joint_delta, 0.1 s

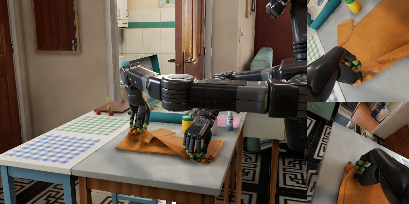R joints 88 24 -91 121 -122 56 -147, 365 73 15, 1 3 -100, 33 94 3, 3, tips 16 41 123, 21 59 125, 4 60 125, -13 56 122, -28 57 109. L joints 101 9 -86 52 100 -83 -48, 606 36 75, 0 36 -93, 1 93 36, 3, tips 15 -37 124, 21 -54 126, 4 -56 125, -12 -49 122, -28 -51 109. Torso joints 179. Base. Camera 97 1165 460, 37 -91 -22, -93 -37 -2

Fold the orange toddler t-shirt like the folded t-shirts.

R500500499500500501500497t500505498i500495499m500497499r500498499l500499500 L500500500500500500500497t500498500i500501499m500501499r500500500l500500500 B500500500
